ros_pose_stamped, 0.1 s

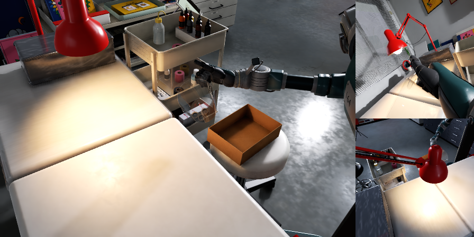R 441 -317 811, 67 68 -28, 74 -60 30, 0, tips 65 95 79, 23 47 65, 5 48 62, -12 47 60, -29 47 67. Camera 366 511 1387, 12 -75 -65, -99 -17 1
pose: {position: {x: 0.4407, y: -0.3165, z: 0.8114}, orientation: {x: -0.680, y: -0.423, z: -0.583, w: 0.140}}
gripper: {position: 0.0000}
thumb: {thumb_x: 0.0652, thumb_y: 0.0953, thumb_z: 0.0791}
index: {index_x: 0.0228, index_y: 0.0474, index_z: 0.0646}
middle: {middle_x: 0.0049, middle_y: 0.0484, middle_z: 0.0624}
ring: {ring_x: -0.0123, ring_y: 0.0468, ring_z: 0.0604}
little: {little_x: -0.0292, little_y: 0.0468, little_z: 0.0675}

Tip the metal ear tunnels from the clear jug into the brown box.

pose: {position: {x: 0.3996, y: -0.3626, z: 0.8078}, orientation: {x: -0.691, y: -0.451, z: -0.554, w: 0.108}}
thumb: {thumb_x: 0.0641, thumb_y: 0.0958, thumb_z: 0.0788}
index: {index_x: 0.0227, index_y: 0.0483, index_z: 0.0631}
middle: {middle_x: 0.0049, middle_y: 0.0493, middle_z: 0.0602}
ring: {ring_x: -0.0123, ring_y: 0.0469, ring_z: 0.0592}
little: {little_x: -0.0292, little_y: 0.0468, little_z: 0.0666}
